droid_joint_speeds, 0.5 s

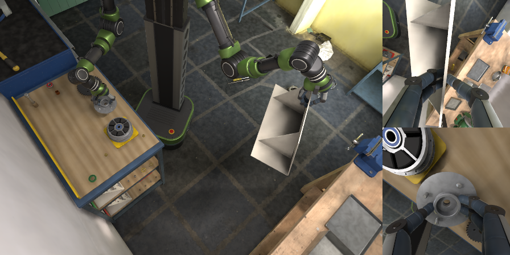R joints 0 -1 95 39 -105 78, 433 -152 970, 0 0 -100, 32 -95 0, 43, tips 0 -30 144, 12 30 146, -12 31 146. L joints 60 41 103 -20 -94 -165, 341 781 1380, 2 23 -97, 7 97 23, 0, tips 0 6 145, 12 -8 146, -12 -8 146. Torso joints 844. Base. Camera 1005 461 2176, -44 -9 -89, -33 94 7

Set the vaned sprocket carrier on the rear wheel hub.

[-0.38, 0.34, -0.27, 0.00, 0.42, 0.63, 0.77, 0.000, 0.000, 0.000, 0.000, 0.000, 0.000, 0.000, 0.000, 0.000, 0.00, 0.00, 0.01, 0.00, 0.00, 0.00, 1.00, 0.000, 0.000, 0.000, 0.000, 0.000, 0.000, 0.000, 0.000, 0.000, 0.000, 0.000, 0.000, 0.000]
